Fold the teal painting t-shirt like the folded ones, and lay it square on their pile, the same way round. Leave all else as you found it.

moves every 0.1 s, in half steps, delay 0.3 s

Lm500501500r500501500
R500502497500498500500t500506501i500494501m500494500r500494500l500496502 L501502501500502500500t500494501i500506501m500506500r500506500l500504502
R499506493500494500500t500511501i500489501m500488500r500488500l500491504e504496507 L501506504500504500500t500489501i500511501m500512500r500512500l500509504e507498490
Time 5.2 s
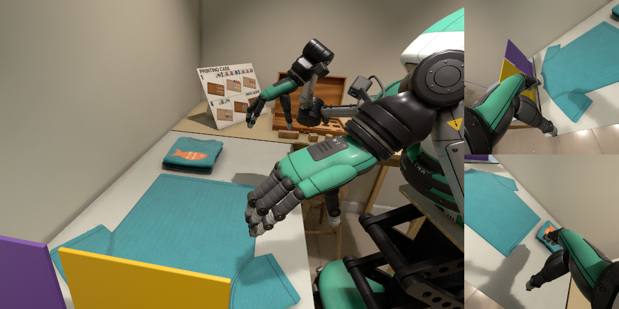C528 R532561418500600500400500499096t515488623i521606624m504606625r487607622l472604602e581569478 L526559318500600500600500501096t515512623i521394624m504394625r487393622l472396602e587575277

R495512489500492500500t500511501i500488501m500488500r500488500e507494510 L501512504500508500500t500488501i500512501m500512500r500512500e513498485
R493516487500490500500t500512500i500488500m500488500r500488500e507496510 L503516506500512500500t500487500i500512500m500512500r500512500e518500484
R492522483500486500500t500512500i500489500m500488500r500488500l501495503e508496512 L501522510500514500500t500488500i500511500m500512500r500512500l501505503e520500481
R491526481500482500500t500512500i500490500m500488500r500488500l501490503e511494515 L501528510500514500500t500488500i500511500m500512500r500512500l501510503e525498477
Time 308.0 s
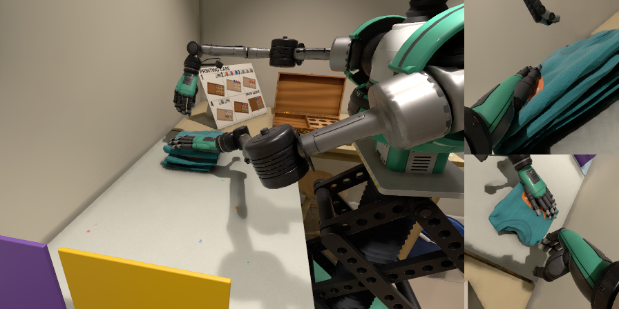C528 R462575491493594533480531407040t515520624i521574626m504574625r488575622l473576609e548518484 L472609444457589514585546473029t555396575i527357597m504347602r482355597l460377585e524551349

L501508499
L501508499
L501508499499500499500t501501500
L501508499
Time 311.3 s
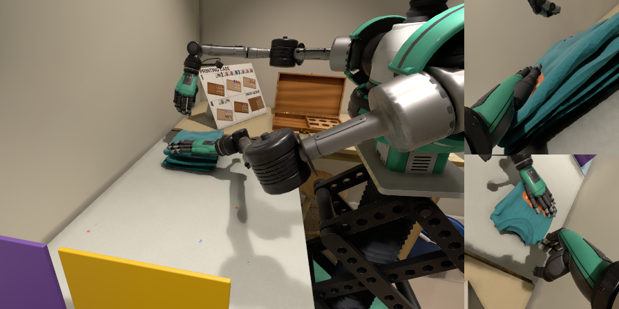C528 R462575491493594533480531407040t515520624i521574626m504574625r488575622l473576609e548518484 L472611441459590513586543472031t556396574i527356597m505345600r482354596l460377585e524552346

hold
Lm499501502r500501500
hold
L499500496m499502502r500501500
L499498496r499500498
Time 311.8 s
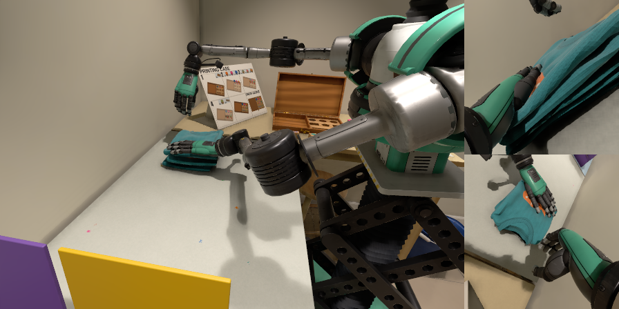C528 R462575491493594533480531407040t515520624i521574626m504574625r488575622l473576609e548518484 L472611440459590513586543472030t556396574i527357597m505346601r482353596l460377585e524552345

L499494496500500497500r499500498
L500488497r499499497
L501480499m500500499r499497494
L501472501r499496492
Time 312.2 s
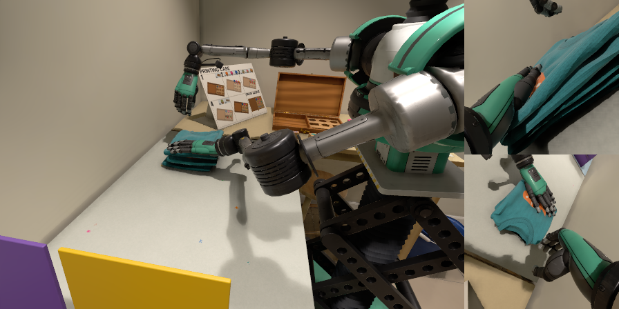C528 R462575491493594533480531407040t515520624i521574626m504574625r488575622l473576609e548518484 L472610440459590513586543471029t555396575i527357597m504347603r483356599l460377585e523552345

L500466500m501499499r500497495
L500462500i500499499r500500499
L500460500r501501503e489482494
L500456500e486478494
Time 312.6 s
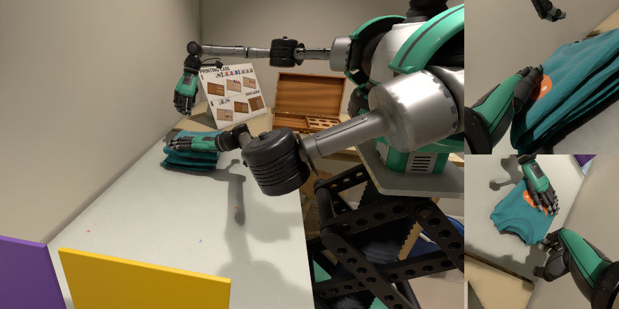C528 R462575491493594533480531407040t515520624i521574626m504574625r488575622l473576609e548518484 L472606440460591513586542472029t555396575i527357597m504348602r482354595l460377585e522551344

L500452497
L503450497r500500499
L504446496500500497500
L506446495
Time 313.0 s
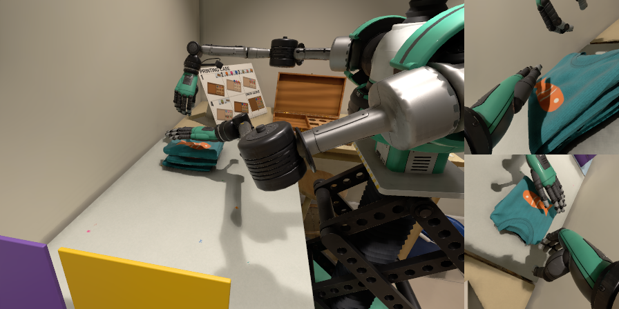C528 R462575491493594533480531407040t515520624i521574626m504574625r488575622l473576609e548518484 L472597440460591513586542472030t555396575i527356596m505347602r482354597l460377585e520547342

L504450496499500499500r500499498e490476493
L504456496499500499500e490476495
L504464496
L503474497
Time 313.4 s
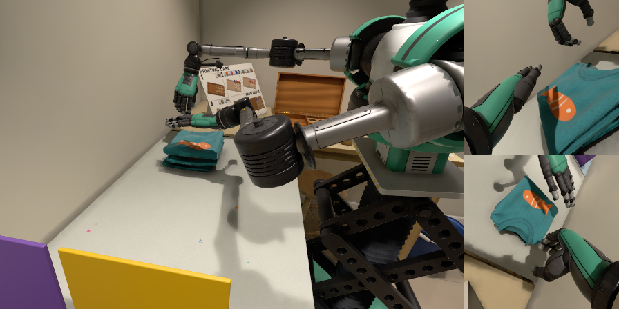C528 R462575491493594533480531407040t515520624i521574626m504574625r488575622l473576609e548518484 L473585439461591513586541471030t555396575i527356596m505347602r483356600l460377585e518543339

L503482500
hold
Lr499497497
hold
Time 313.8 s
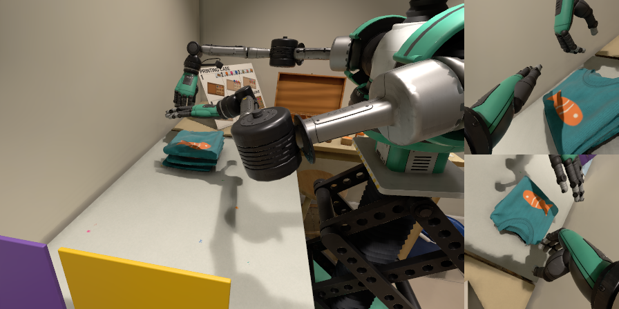C528 R462575491493594533480531407040t515520624i521574626m504574625r488575622l473576609e548518484 L474578438461591513587541471030t555396575i527356596m505347602r483358601l460377585e516540338

Rt500499500m500501500l500501500 Lr500497496
R503496500t500493500i500506500m500507500r500506500l500507500 L503498497r500498497
R506492497500502500500t500488500i500512500m500512500r500512500l500512500 L504494496500500497500r500500499
R510488496499506499500t500484500i500516500m500516500r500514500l499515498 L507492493r500501501
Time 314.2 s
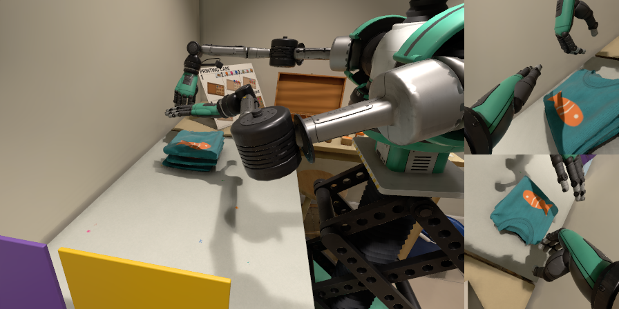C528 R462575491493594533480531407040t515520624i521574626m504574625r488575622l473576609e548518484 L474578438462591513587541471030t555396575i527356596m505347602r482355598l460377585e516539338

R513484496497506500500t500483500i500517500m500517500r500517499l499514496 L512490489
R516482496497508500500t501484500i500514500m500517500r500517499l500510496 L516488485
R520482495496510498500t501485498i500513498m500514500r500516499l501508496 L518486484499500499500
R523480492496510498500i500508498m500509500r500509500l500507496 L519486482
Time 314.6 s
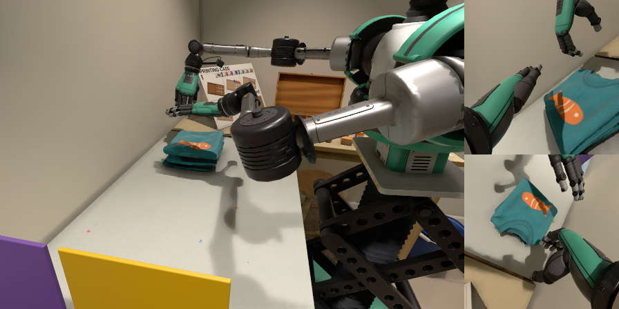C528 R464573490495594533477531408069t514505624i521589626m504589625r487589622l472592608e550518486 L475577437463592513587539471030t555396575i527356596m505347602r482355597l460377585e516539337

R526480492496512498500 L519484479
R530478491496514498500 L523484475499498499500
R536476488493516498500 L525484471499498496500e498490477
R539478486493516498500 L525486471e498490474
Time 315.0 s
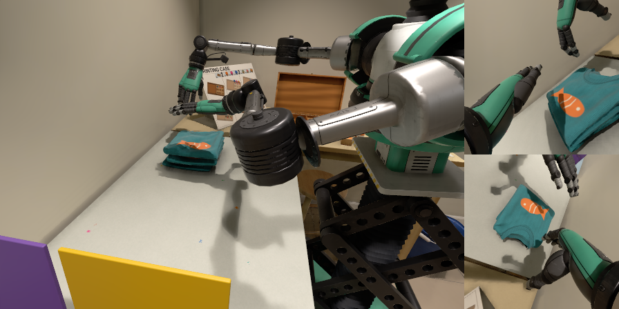C528 R468569489497595531471529409096t515489623i521605624m504606625r487607621l473601604e555517493 L479574433463592512587539471030t555396575i527356596m505347602r482355598l460377585e516539334

R540480484493516498500 L525486468497500497500e499494473
R543482484492518500500 L528488466e501496472
R546480485492520500500 L529486464
R550480483490520498500 L532488464499498496500
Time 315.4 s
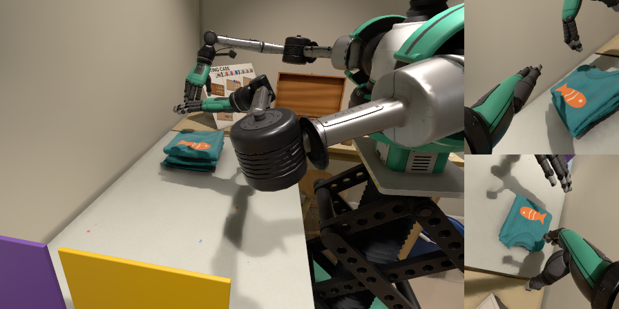C528 R476564486501596527460525412096t515488623i521605624m504606625r487607622l473601604e563517500 L484571427465593512588537472030t555396575i527356596m505347602r482355598l460377585e516537329

R553482481489520500500l499503498 L531490463
R554484479490520501500 L531492463499498496500
R554486479490520501500e563488526 L530492461499498496500
R554486479489520502500e559490522 L528492463497498497500
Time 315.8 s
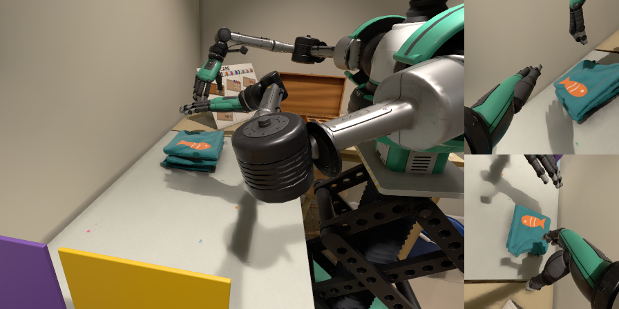C528 R486560482505598520448519417096t515488623i521605624m504606625r487607622l473601604e574516507 L491568419467594511589535472030t555396575i527356596m505347602r482355598l460377585e516537322

R553488481489518502500e562494519 L529494464497496497500
R552490482490518501500 L528496466
R547492483491516503500 L524496467500498497500
R542494486491514503500 L522498471500498497500e506492478
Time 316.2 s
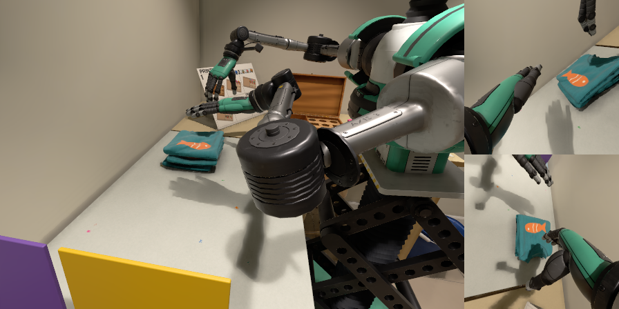C528 R498557477505599512435512425096t515488623i521605624m504606625r487607622l473601604e587515513 L497566411468594509590533473030t555396575i527356596m505347602r482355598l460377585e518537316

R537494487493512501500 L519498474497498497500
R530496488494510503500 L516496479
R524498491496508501500 L513498485499498499500
R514498495497506500500 L507500490
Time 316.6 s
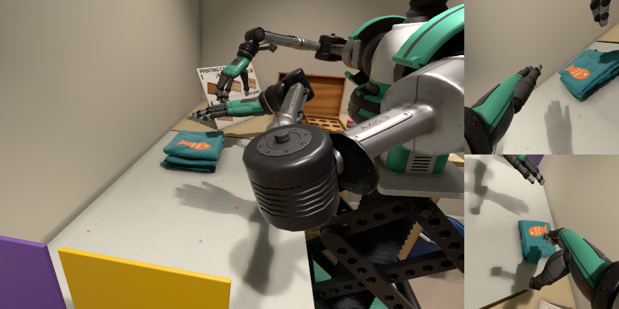C528 R508556473504600505427506432096t515488623i521605624m504606625r487607622l473601604e600514516 L503566404470595509591532475030t555396575i527356596m505347602r482355598l460377585e519536310

hold
R500500500
hold
L500498500
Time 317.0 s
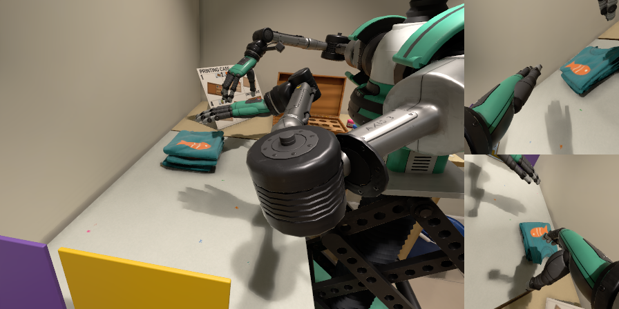C528 R512555471503600502423504436096t515488623i521605624m504606625r487607622l473601604e606513516 L505565401470595508592531475030t555396575i527356596m505347602r482355598l460377585e520536308

hold
hold
hold
hold
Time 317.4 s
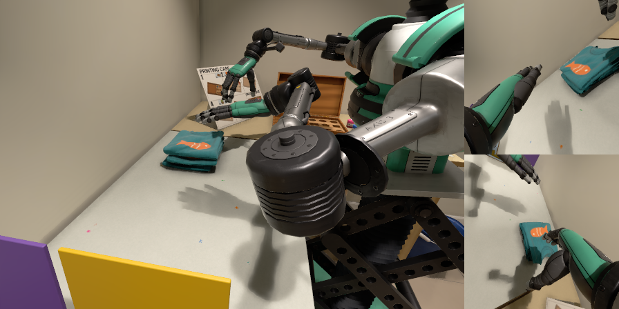C528 R512555471503600502423504436096t515488623i521605624m504606625r487607622l473601604e606513516 L505565401470595508592530475030t555396575i527356596m505347602r482355598l460377585e520536308

hold
hold
hold
hold
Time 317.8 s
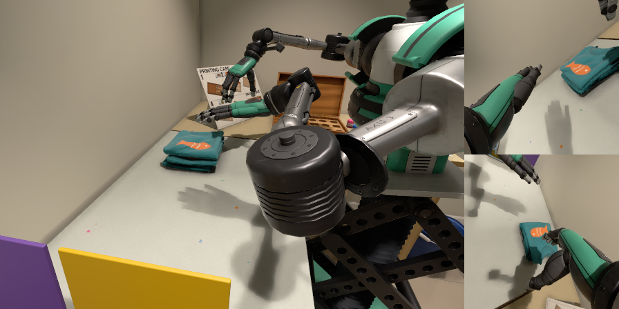C528 R512555471503600502423504436096t515488623i521605624m504606625r487607622l473601604e606513516 L505565401470595508592530475030t555396575i527356596m505347602r482355598l460377585e520536308

hold
hold
hold
hold
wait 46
done
